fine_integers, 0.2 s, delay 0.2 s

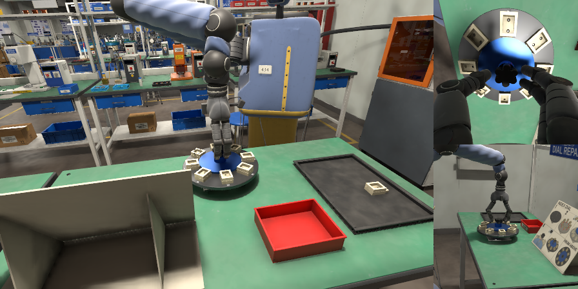R 708 -157 121, 0 0 -100, 91 41 0, 60, tips 0 -41 177, 15 40 179, -15 41 178. Camera 1352 16 473, -86 -24 -46, -25 97 -4
70828,-15693,12060,17125,26330,-33,5957,0,-4147,17662,1517,4043,17853,-1517,4077,17844

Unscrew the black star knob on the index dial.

70823,-15562,12025,17118,26331,-13,4355,0,-3356,17664,1517,3123,17854,-1517,3181,17846
